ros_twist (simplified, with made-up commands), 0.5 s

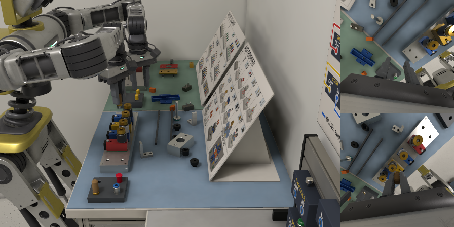R 314 -44 147, 0 -1 -100, -52 -85 1, 15. L 356 119 127, 0 0 -100, -79 -62 0, 37. Base. Camera 583 -1149 676, -9 88 -46, 100 8 -3

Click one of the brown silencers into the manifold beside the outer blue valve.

right_twist: {linear: {x: 0.024, y: 0.208, z: -0.041}, angular: {x: 0.00, y: 0.00, z: 0.00}}
right_gripper: {position: 0.000}
left_twist: {linear: {x: 0.060, y: 0.211, z: 0.000}, angular: {x: 0.00, y: 0.00, z: 0.35}}
left_gripper: {position: 0.037}
cmd_vel: {linear: {x: 0.000, y: 0.000}, angular: {z: 0.000}}
